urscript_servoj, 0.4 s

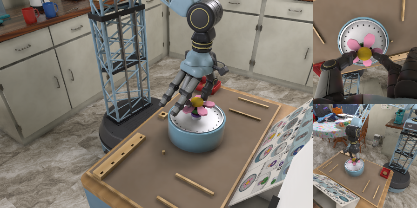R joints 57 74 55 82 111 -60 -66, 755 -349 172, -1 -5 -100, -17 -99 5, 45, tips 0 -35 176, 30 124 158, 0 33 178, -30 124 158. Torso joints 718. Camera 1179 -950 666, -59 57 -58, 71 70 -4
servoj([0.9976, 1.2972, 0.9565, 1.4306, 1.9348, -1.0506, -1.1496])
rq_move(179)
set_thumb([0.000, -0.035, 0.176])
set_index([0.030, 0.124, 0.158])
set_middle([0.000, 0.033, 0.178])
set_ring([-0.030, 0.124, 0.158])
set_torso([0.718])

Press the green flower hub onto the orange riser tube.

servoj([0.9947, 1.3004, 0.9558, 1.4250, 1.9347, -1.0511, -1.1512])
rq_move(178)
set_index([0.030, 0.126, 0.157])
set_middle([0.000, 0.034, 0.178])
set_ring([-0.030, 0.125, 0.157])
